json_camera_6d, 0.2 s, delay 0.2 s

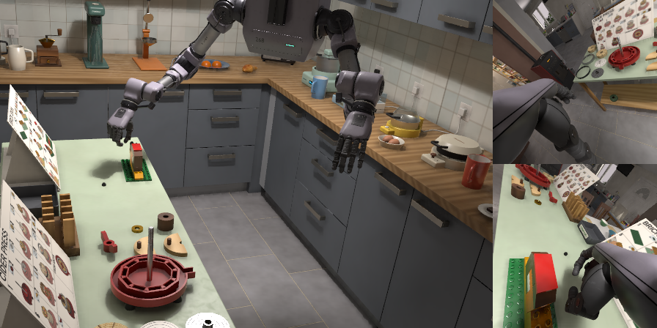R -473 -74 2005, -10 91 40, -41 33 -85, 10, tips 15 29 108, 22 64 110, 5 43 74, -11 40 66, -27 37 59. L 273 -11 1470, -10 91 40, 40 -33 85, 96, tips 15 12 123, 26 -105 124, 5 -106 125, -16 -106 122, -40 -102 103. Base. Camera 1730, 10 -91 -40
{"right": {"position": [-0.473, -0.074, 2.005], "rotation": [0.908, 0.249, -0.336, -0.406, 0.332, -0.851], "gripper": 0.010, "thumb": [0.015, 0.029, 0.108], "index": [0.022, 0.064, 0.110], "middle": [0.005, 0.043, 0.074], "ring": [-0.011, 0.040, 0.066], "little": [-0.027, 0.037, 0.059]}, "left": {"position": [0.273, -0.011, 1.470], "rotation": [-0.910, -0.247, 0.333, 0.402, -0.330, 0.854], "gripper": 0.096, "thumb": [0.015, 0.012, 0.123], "index": [0.026, -0.105, 0.124], "middle": [0.005, -0.106, 0.125], "ring": [-0.016, -0.106, 0.122], "little": [-0.040, -0.102, 0.103]}, "base": [0.000, 0.000, 0.000]}

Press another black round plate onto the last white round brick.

{"right": {"position": [-0.500, -0.033, 1.916], "rotation": [0.908, 0.252, -0.334, -0.405, 0.332, -0.852], "gripper": 0.010, "thumb": [0.015, 0.029, 0.108], "index": [0.022, 0.065, 0.110], "middle": [0.005, 0.043, 0.074], "ring": [-0.012, 0.040, 0.066], "little": [-0.027, 0.037, 0.059]}, "left": {"position": [0.273, -0.011, 1.471], "rotation": [-0.910, -0.249, 0.333, 0.403, -0.330, 0.854], "gripper": 0.096, "thumb": [0.015, 0.012, 0.123], "index": [0.026, -0.105, 0.124], "middle": [0.005, -0.106, 0.125], "ring": [-0.016, -0.106, 0.122], "little": [-0.040, -0.102, 0.103]}, "base": [0.000, 0.000, 0.000]}
